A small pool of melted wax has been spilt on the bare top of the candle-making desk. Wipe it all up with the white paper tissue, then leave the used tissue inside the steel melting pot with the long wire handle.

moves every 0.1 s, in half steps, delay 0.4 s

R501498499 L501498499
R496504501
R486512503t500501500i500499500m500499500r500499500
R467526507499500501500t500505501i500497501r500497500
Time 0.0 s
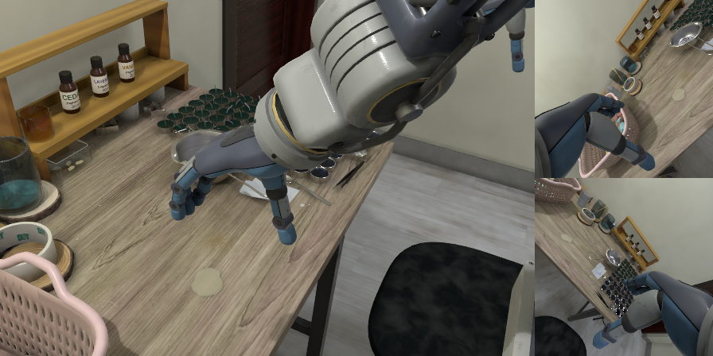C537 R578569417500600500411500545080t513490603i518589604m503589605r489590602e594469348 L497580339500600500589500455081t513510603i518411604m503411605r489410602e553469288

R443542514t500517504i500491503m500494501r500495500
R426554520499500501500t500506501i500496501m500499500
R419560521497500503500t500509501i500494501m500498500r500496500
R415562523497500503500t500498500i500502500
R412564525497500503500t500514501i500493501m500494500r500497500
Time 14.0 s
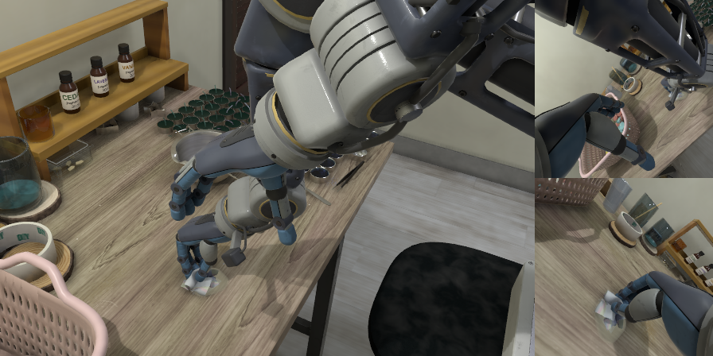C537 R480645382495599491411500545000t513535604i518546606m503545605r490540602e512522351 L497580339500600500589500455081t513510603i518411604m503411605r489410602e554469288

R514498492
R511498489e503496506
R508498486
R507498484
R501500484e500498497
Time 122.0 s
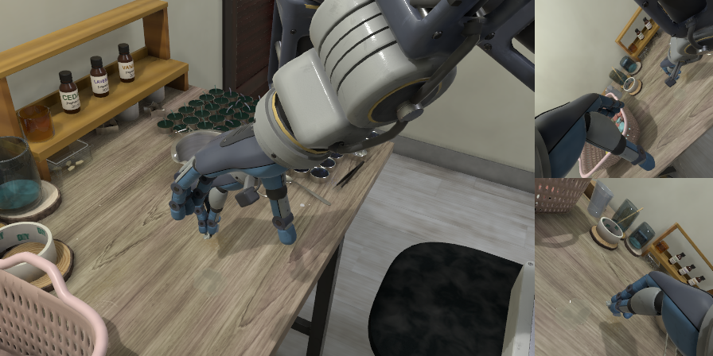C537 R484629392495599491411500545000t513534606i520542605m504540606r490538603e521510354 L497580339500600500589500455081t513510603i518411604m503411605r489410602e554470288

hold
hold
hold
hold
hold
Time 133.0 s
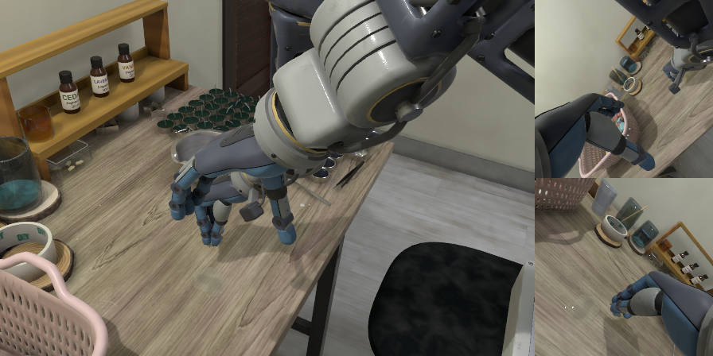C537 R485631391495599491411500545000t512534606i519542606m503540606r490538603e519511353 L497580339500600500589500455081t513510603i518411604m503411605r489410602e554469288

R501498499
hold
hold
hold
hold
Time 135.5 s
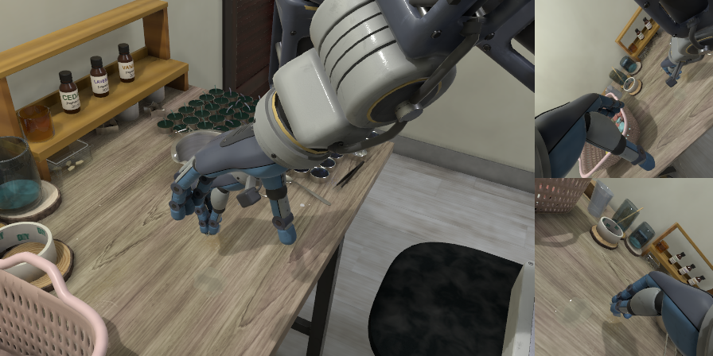C537 R484630392495599491411500545000t512534606i519542606m503540606r490538603e520510354 L497580339500600500589500455081t513510603i518411604m503411605r489410602e554469288

hold
hold
hold
hold
hold
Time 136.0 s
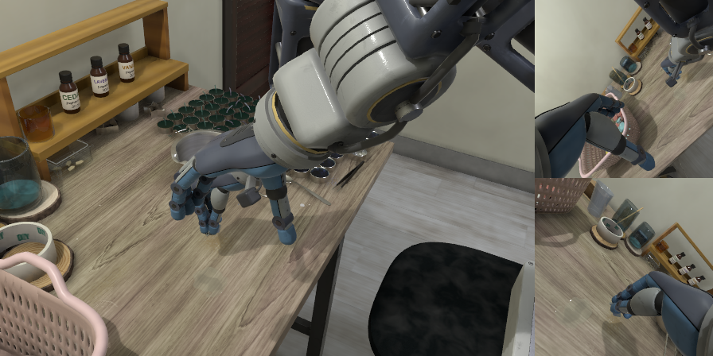C537 R484630392495599491411500545000t512534606i519542606m503540606r490538603e520510354 L497580339500600500589500455081t513510603i518411604m503411605r489410602e554469288

hold
hold
hold
hold
hold
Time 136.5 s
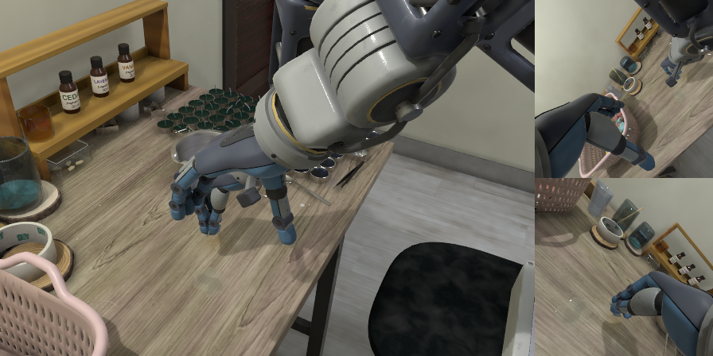C537 R484630392495599491411500545000t512534606i519542606m503540606r490538603e520510354 L497580339500600500589500455081t513510603i518411604m503411605r489410602e554469288

hold
hold
hold
hold
hold
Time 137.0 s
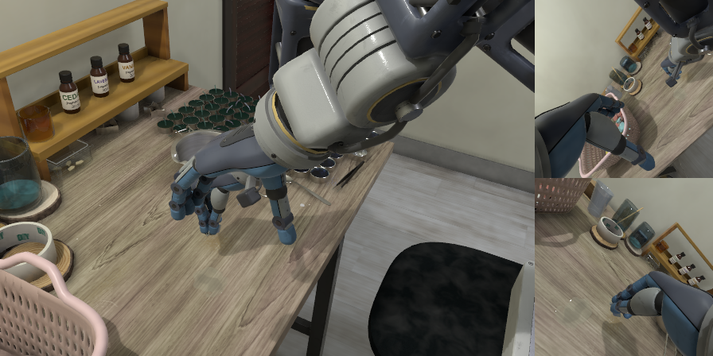C537 R484630392495599491411500545000t512534606i519542606m503540606r490538603e520510354 L497580339500600500589500455081t513510603i518411604m503411605r489410602e554469288

hold
hold
hold
hold
hold
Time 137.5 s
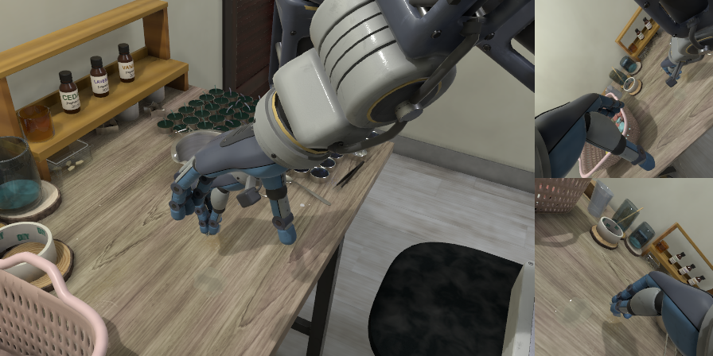C537 R484630392495599491411500545000t512534606i519542606m503540606r490538603e520510354 L497580339500600500589500455081t513510603i518411604m503411605r489410602e554469288

hold
hold
hold
hold
hold
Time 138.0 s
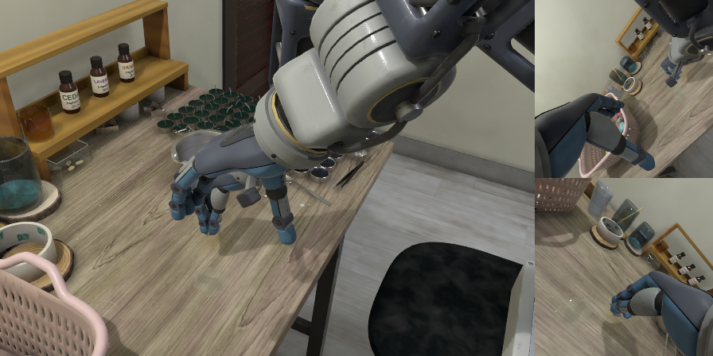C537 R484630392495599491411500545000t512534606i519542606m503540606r490538603e520510354 L497580339500600500589500455081t513510603i518411604m503411605r489410602e554469288

R500490508
R500480520
R497466540e530478533
R496456558
R494456574501502501500
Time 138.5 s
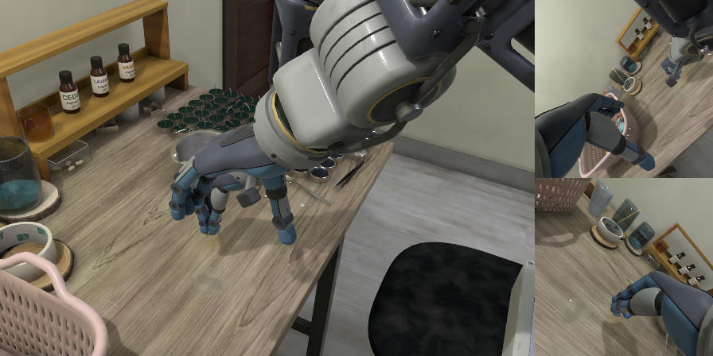C537 R484629393495599491411500545000t512534606i519542606m503540606r490538603e521510354 L497580339500600500589500455081t513510603i518411604m503411605r489410602e554469288

R491464576501508501500
R484478578504518501500
R479488581510528501500
R474496585511532503500
R470496586511532503500
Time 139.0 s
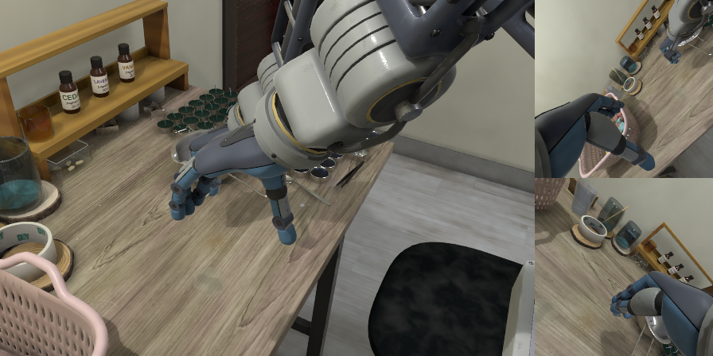C537 R482619409495600492412499548000t512534606i519542606m503540606r490538603e529505364 L497580339500600500589500455081t513510603i518411604m503411605r489410602e554469288

R472498588511534503500
R473500586511534503500
R477502576511530503500
R483504565511528503500
R486514545507518501500
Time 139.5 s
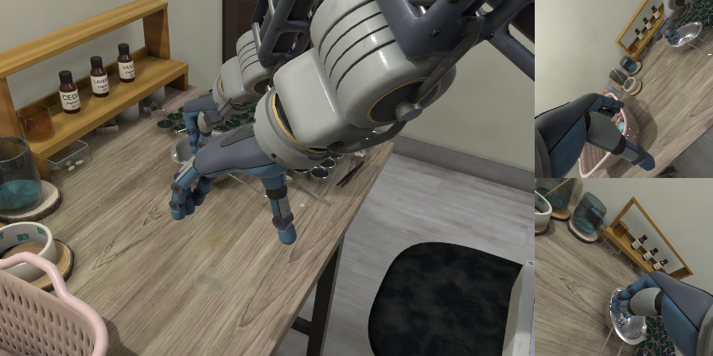C537 R476618431492600501427493568000t513534606i519542606m503540606r490538603e527511367 L497580339500600500589500455081t513510603i518411604m503411605r489410602e554469288

R493526530504508501500
R500538517503504500500
R499546504
R501548501e486546500
R503546500e487544501
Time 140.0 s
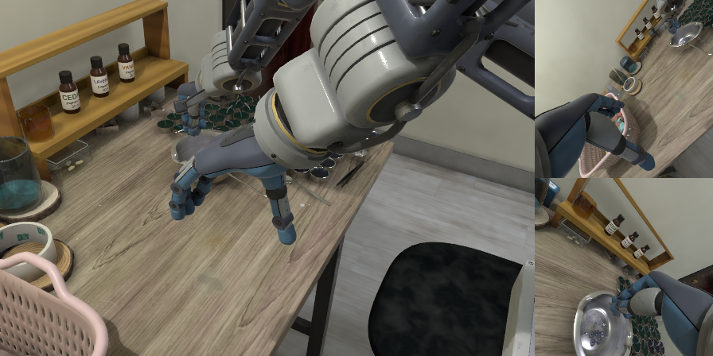C537 R471621449492599511445487583000t513534606i519542606m503540606r490538603e522524370 L497580339500600500589500455081t513510603i518411604m503411605r489410602e554469288

R500538500e489540500
R500528497i499493497e490530496
R500514497t500508498i499497499m500501499r500504500e496516499
Rt500498499i499506500m500509500r499511500
R503498500t500491499i500513501m500516501r499515500
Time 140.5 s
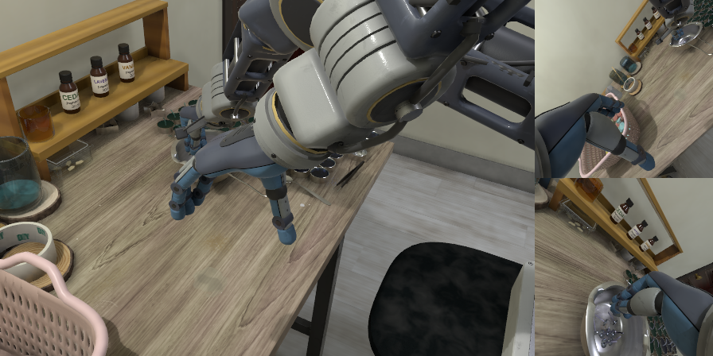C537 R471634451493599512446486583000t513534606i519542606m503540606r490538603e518536371 L497580339500600500589500455081t513510603i518411604m503411605r489410602e554469288

Rt500489498i499511499m501513500r500510500
Ri500510498r501508500
Rt500496499i500505499
Ri500502500
R501498499t500495500i500505500m500505500r500507500
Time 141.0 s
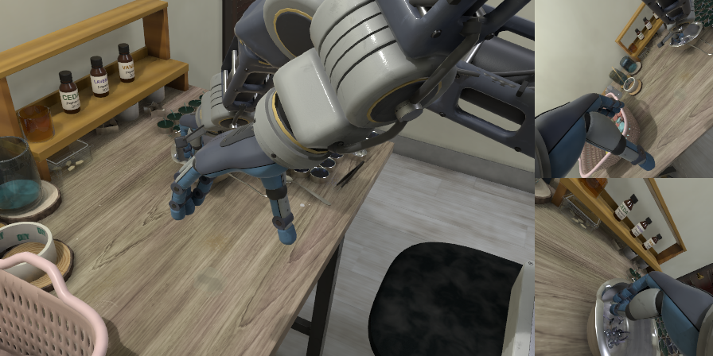C537 R471637451492599512446486583012t513528605i518551606m503553606r489551602e517540371 L497580339500600500589500455081t513510603i518411604m503411605r489410602e554469288

Rt500493500i500506500m500507500r500507500
hold
Ri500503500
hold
hold
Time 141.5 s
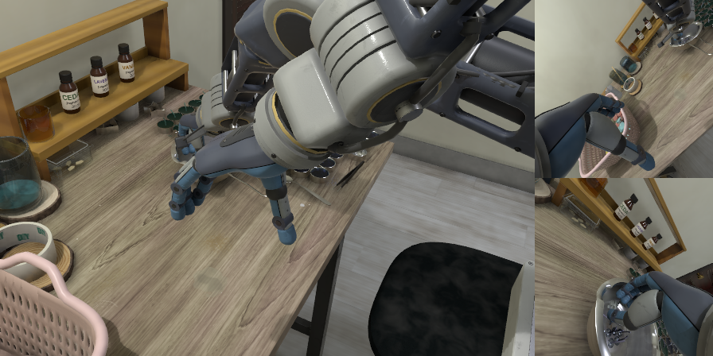C537 R471637451492599512446486583026t512520604i518559605m504559605r490560602e517540371 L497580339500600500589500455081t513510603i518411604m503411605r489410602e554469288

hold
hold
R503486497i500501501
R503470497
R504444499
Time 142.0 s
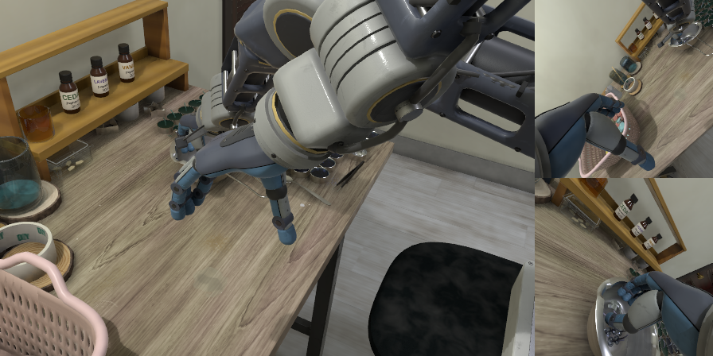C537 R471637451492599512446486583032t512517604i518561605m504562605r490562602e517540371 L497580339500600500589500455081t513510603i518411604m503411605r489410602e554469288

R508426500
R511416497
R520418492500498500500t500495501i500505500m500505500r500506500
R540426483499490499500e545418503
R559434475497482497500t500495500i500504499m500505500e558414507
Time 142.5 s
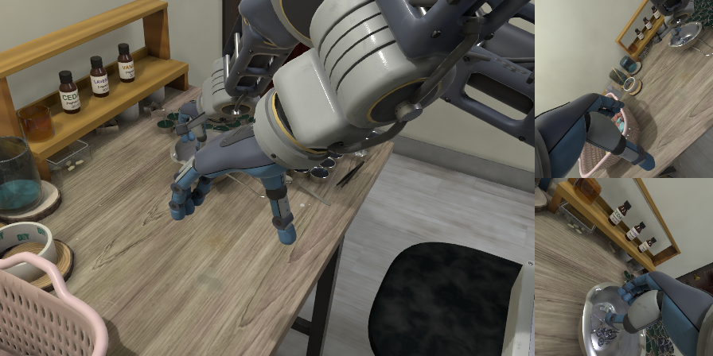C537 R472626451492599512446486583033t512517604i518562606m504562605r490562602e520530371 L497580339500600500589500455081t513510603i518411604m503411605r489410602e554469288

R574440466497478497500t500492500i500507500m500507500r500507500e562414503
R581444462496478496500t500496500i500504500m500504500r500504500e565418500
R582452466494480497500t500491500i500509500m500509500r500509500e565428500
R576460469496482499500t500495500i500505500m500505500r500505500e562442500
R555472476497486497500t500493500i500507500m500507500r500507500
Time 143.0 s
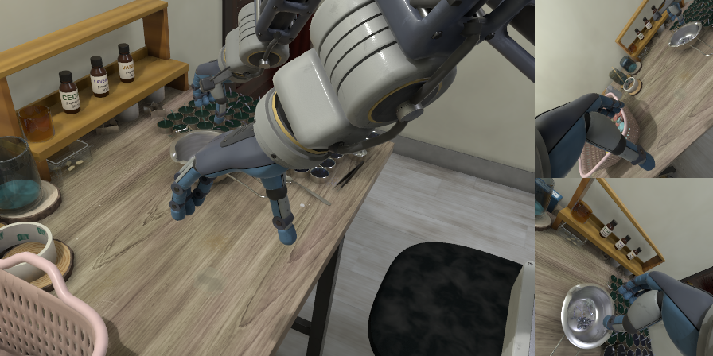C537 R484607445492599510437487576046t512510605i518568606m504569606r490569603e532508370 L497580339500600500589500455081t513510603i518411604m503411605r489410602e554470288

R535482484499492499500
R517490492
hold
hold
R503500500
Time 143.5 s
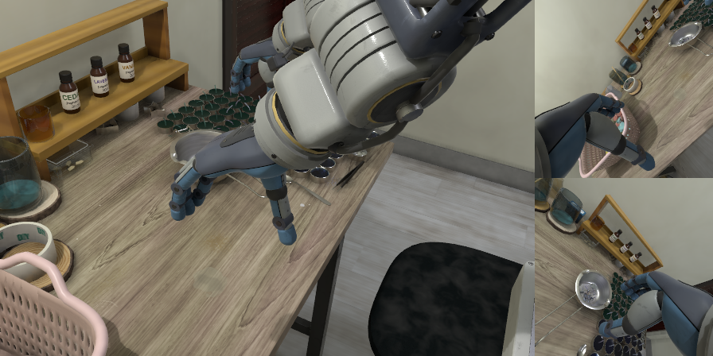C537 R499598438493600507426491567064t512501605i518578606m504578606r490578603e544495369 L497580339500600500589500455081t513510603i518411604m503411605r489410602e554470288

hold
R501498499
hold
hold
hold
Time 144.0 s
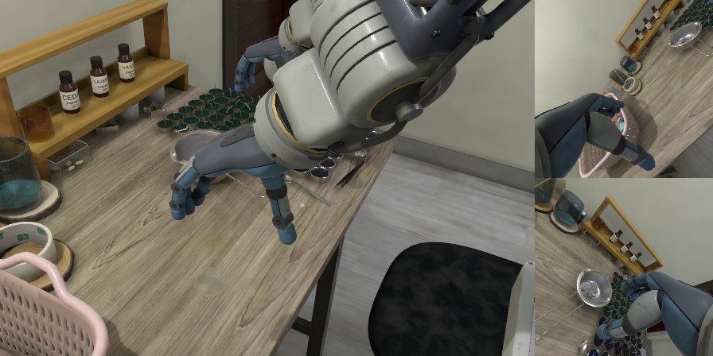C537 R501598438493600506426491567067t512500605i518579606m504579606r490580603e545493369 L497580339500600500589500455081t513510603i518411604m503411605r489410602e554469288

hold
hold
hold
hold
hold
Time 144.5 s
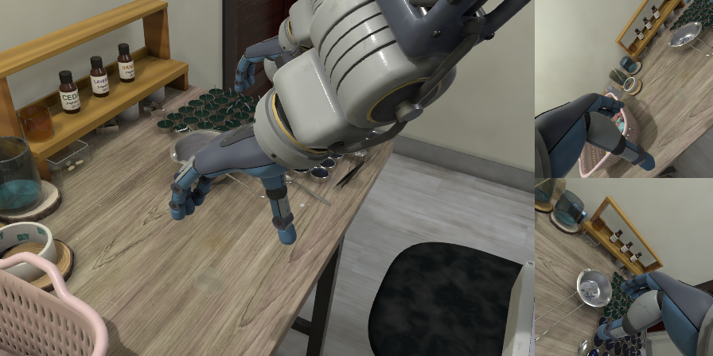C537 R501598438493600506426491567067t512500605i518579606m504579606r490580603e545494369 L497580339500600500589500455081t513510603i518411604m503411605r489410602e554469288

hold
hold
hold
hold
hold
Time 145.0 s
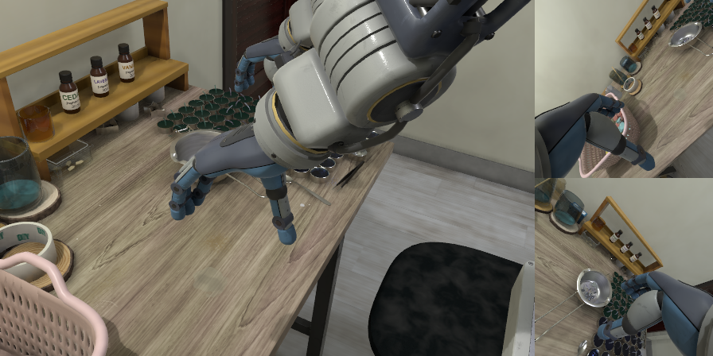C537 R501598438493600506426491567067t512500605i518579606m504579606r490580603e545494369 L497580339500600500589500455081t513510603i518411604m503411605r489410602e554469288

done
